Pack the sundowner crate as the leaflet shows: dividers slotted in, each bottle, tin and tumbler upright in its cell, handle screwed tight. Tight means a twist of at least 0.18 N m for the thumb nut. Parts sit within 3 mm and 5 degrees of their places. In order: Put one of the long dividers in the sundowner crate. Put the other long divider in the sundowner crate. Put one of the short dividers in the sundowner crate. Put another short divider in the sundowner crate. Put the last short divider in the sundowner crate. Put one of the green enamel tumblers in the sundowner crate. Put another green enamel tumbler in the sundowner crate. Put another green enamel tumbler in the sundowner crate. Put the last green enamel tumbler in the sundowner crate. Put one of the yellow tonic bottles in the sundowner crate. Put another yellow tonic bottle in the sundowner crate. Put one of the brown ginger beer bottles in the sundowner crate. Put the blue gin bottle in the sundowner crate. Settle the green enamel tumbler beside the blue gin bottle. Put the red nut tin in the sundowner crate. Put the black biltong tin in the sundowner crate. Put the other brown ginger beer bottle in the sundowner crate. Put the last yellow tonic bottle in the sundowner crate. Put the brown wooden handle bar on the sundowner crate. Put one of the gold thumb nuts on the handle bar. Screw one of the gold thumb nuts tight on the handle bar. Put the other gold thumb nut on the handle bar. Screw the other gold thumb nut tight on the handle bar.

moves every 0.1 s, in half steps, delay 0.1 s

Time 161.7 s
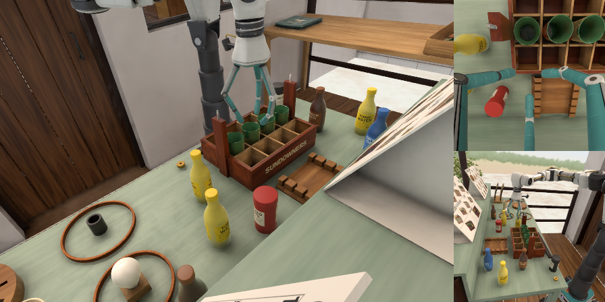C537 R510587397500600500598500520048t500468699i525515699m475515699e423509429

R446494393t500501500i501500500m499500500
R439502397t500501500
R434504397m501499500
R433506398e516502495
R434506400t500501500i499500500
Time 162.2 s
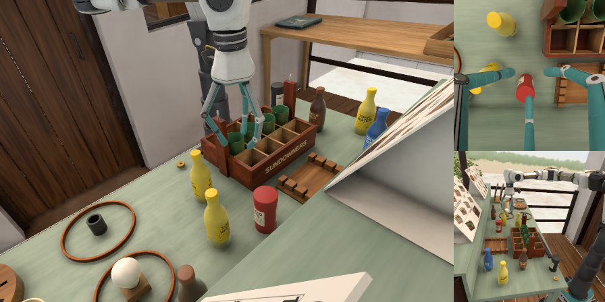C537 R499587373500600501598500520054t500467700i529517700m471517700e424509429

R437510401
R441518405
R455536427
R472550454
R486558481
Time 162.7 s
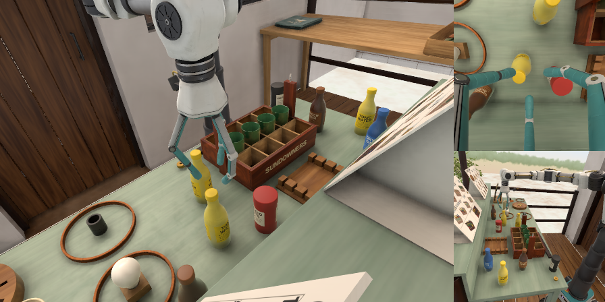C537 R485591351501600501598499520052t500468700i528517700m472516700e431511427

R495558496
R499550503
R499538506
R499522506
hold
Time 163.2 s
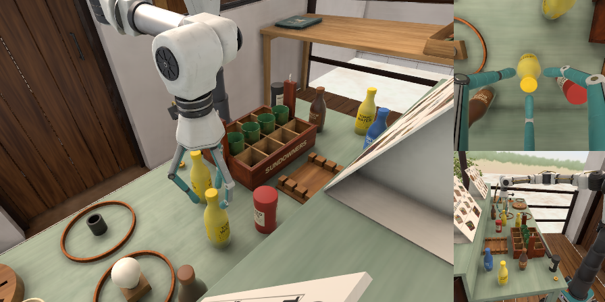C537 R484603348500600500598500520052t500468700i528517700m472516700e435516427

hold
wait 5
R500494504
hold
hold
hold
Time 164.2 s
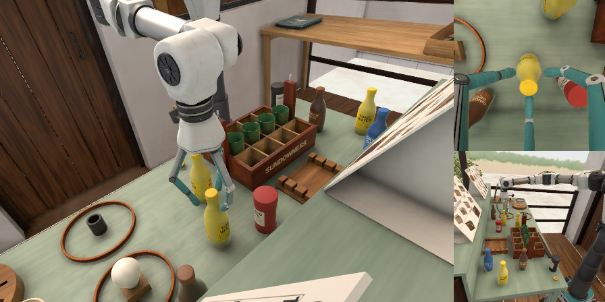C537 R484605348500600500598500520052t500468700i528517700m472516700e434516427

Rt500502500i498499500m502499500
R498496504t500505499i495496499m506497499
Rt500503500i498499500m502499500
Rt500505500i496497500m504497500
Rt500504500i496498500m504498500
Rt500505500
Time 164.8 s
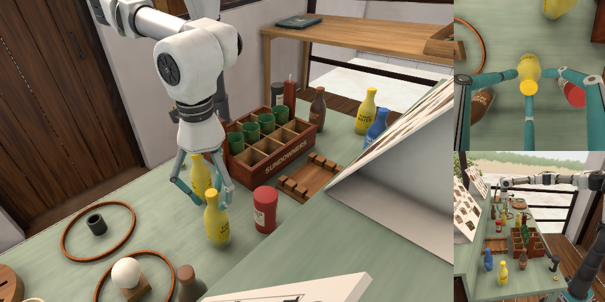C537 R484604348500600500598500520041t500473700i524514699m476513700e434516427

Rt500505500i496498500m504498500
Rt500505500i496498500m504497500
Rt500505500i496498500m504497500
Rt500505500i496498500m504498500
Rt500505500i496498500m504498500
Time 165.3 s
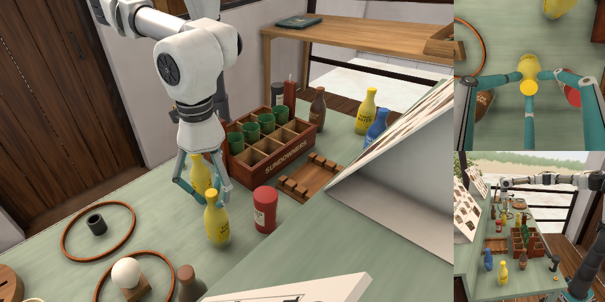C537 R484604348500600500598500520026t500481699i517510699m483510699e434516427

Rt500501500i496498500m504498500
Ri496498500m500499500
Ri501500500
Rt500514495i486492494m515491494
Rt500524491i475485488m528484487
Rt500524490i472484487m530483486
Rt500522492
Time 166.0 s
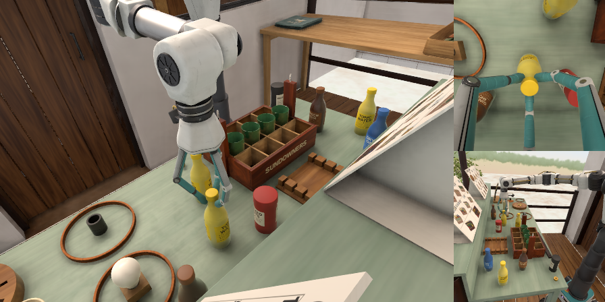C537 R484605348500600500598500520018t500485699i513508698m486508699e434516427

R499494506
R499484506
R499472506
R499450506t500523491i471483486m531481485
R500436507t500526490i467481484m535479483
R502426515t500529488i464479481m538477480
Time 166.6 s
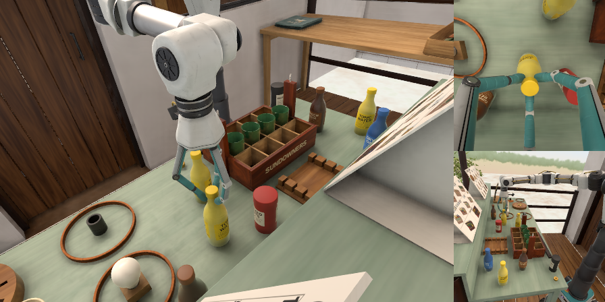C537 R484601348500600500598500520018t500486698i513508698m486509699e433515427

R511424526t500530487i462478479m540476478
R525426548
R536432570
R543436582
R545438585
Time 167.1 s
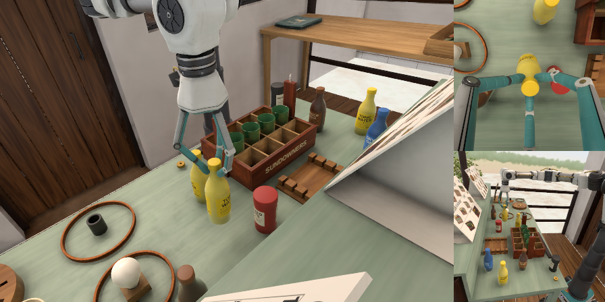C537 R487587354500600499598500520017t500486698i513508698m486509699e428510428

R548444586
R551450586
R557462589e503492498
R565472591
R571484597
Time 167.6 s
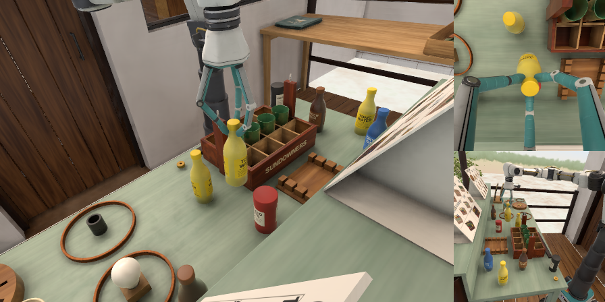C537 R499576372500600499598500520017t500486698i513508698m486509699e423507429

R577492598
R577498598
R577498598
R579498597
R578498596e549514491
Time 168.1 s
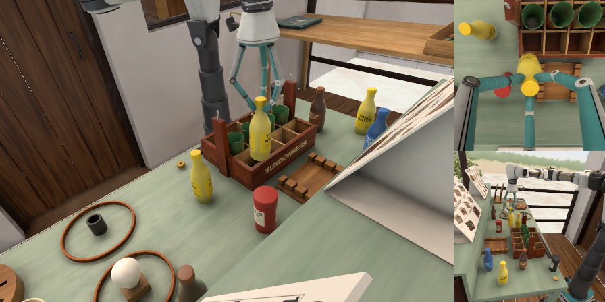C537 R515575393500600499598500520017t500486698i513508698m486509699e429509427

R572502594
R558506591t500529488i461479479m540476477
R541510583
R528512572
R521516565
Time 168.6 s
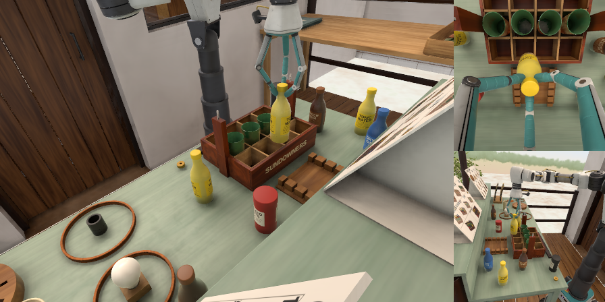C537 R530577413500600499598500520017t500486698i512508698m486509699e439513426

R516518561
R514516553
R510510543
R505504527
hold
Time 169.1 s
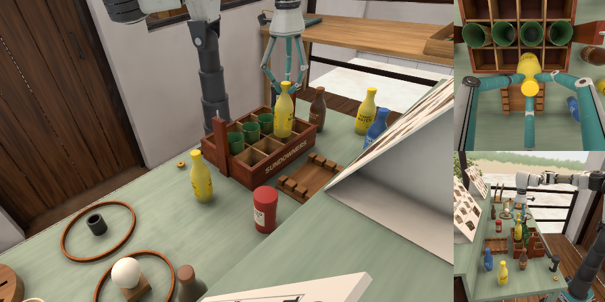C537 R534581425500600499598500520017t500486698i512508698m486509699e442515426

R500496507
hold
hold
R498496504
R497498502501500497500
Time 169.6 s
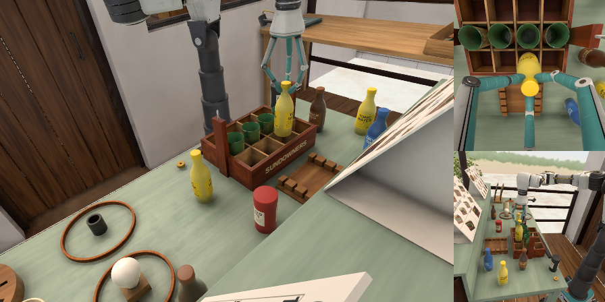C537 R534582426500600500598500520017t500486698i512508698m486509699e442516426

R496500500500500496500
R496502500500500496500
R497508502
R499514503
R499520503
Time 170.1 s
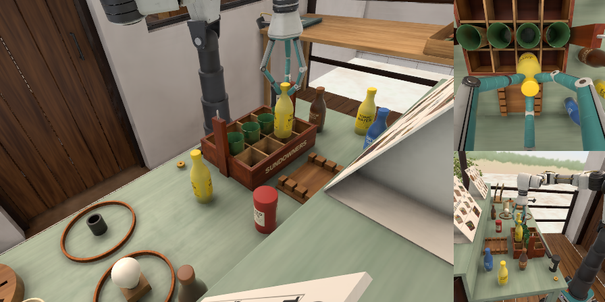C537 R534583426502600500598498520017t500486698i512508698m486509699e440516426

R499522503t500528489i461480479m541476477
R499526503
R499530503499500498500
R500536504
R500540504
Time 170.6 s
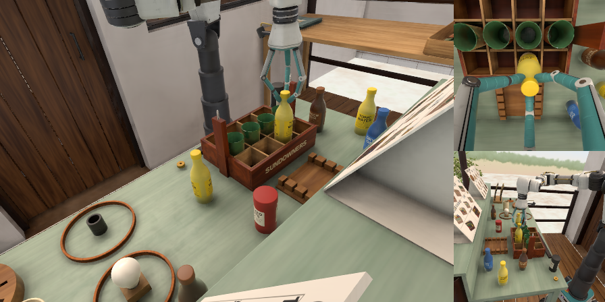C537 R534590426502600500598498520017t500486698i512508698m486509699e440517427

R500540504
R499540503
R498532504
R499522503
R499510503
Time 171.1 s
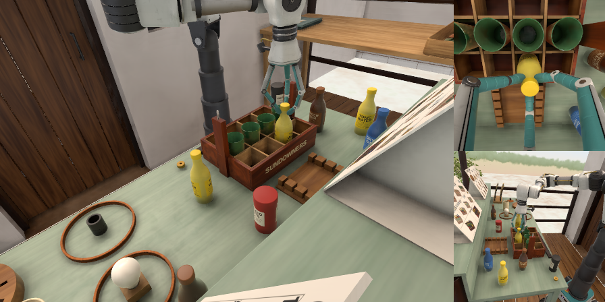C537 R534600426503600500598497520017t500486698i512508698m486509699e440521427

R498504504
hold
R498498504
R499496503
hold
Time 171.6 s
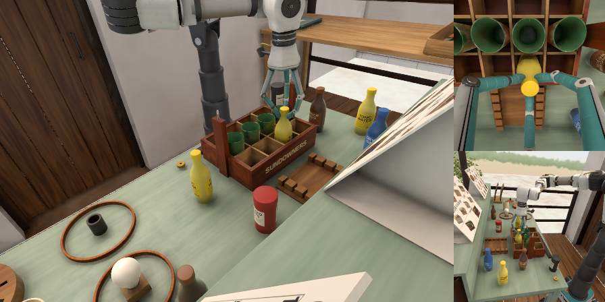C537 R534602426503600500598497520017t500486698i512508698m486509699e440521427

hold
R499496503t500521493i469484486m532481484
Rt500507498i489494496m512493496
Rt500499500i501500500m499500500
Ri501501500m499501500
Rt500499500i501501500m499501500
Rt500498500i501501500m499501500
Rt500494500i505503500m496503500
Rt500486500i511506500m491505500
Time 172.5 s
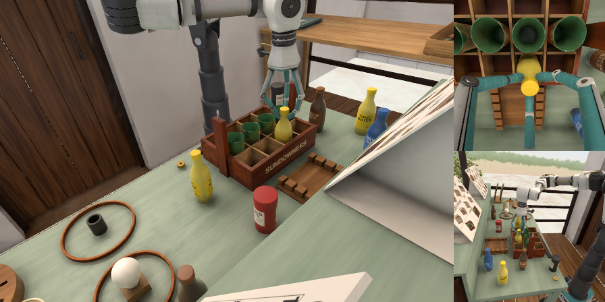C537 R534602426503600500598497520023t500483699i515509699m483510700e440521427

Rt500487501i511506501m490506500
hold
Rt500497501i504502501
Ri502500500
Rm499500500
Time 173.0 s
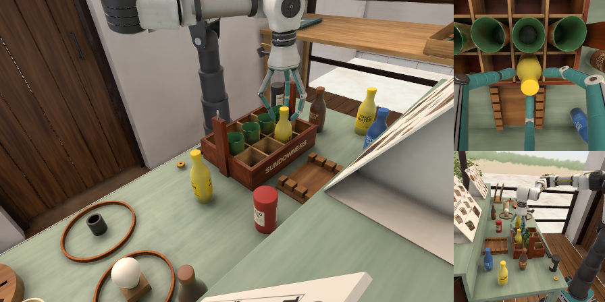C537 R534602426503600500598497520051t500468700i528516700m473517700e440521427

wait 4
R499498503
hold
hold
R498482501
R498464501e496482498
R502436503
R510422508
R543428516
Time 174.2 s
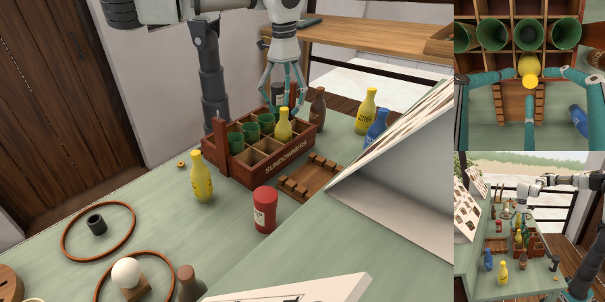C537 R534595425503600499598497520052t500468700i528516700m472516700e440519427

R577446523501500502500
R607464528500500504500
R620474532
R620480534
R618484535499500503500e623508521
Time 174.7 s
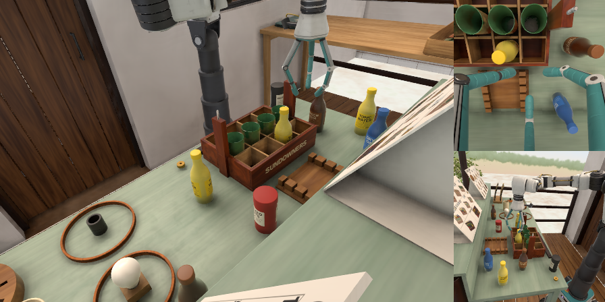C537 R553586430501600500598499520052t500468700i528516700m472516700e458521427

R616490536
R617496538
R616502544
R614504547
R611506554
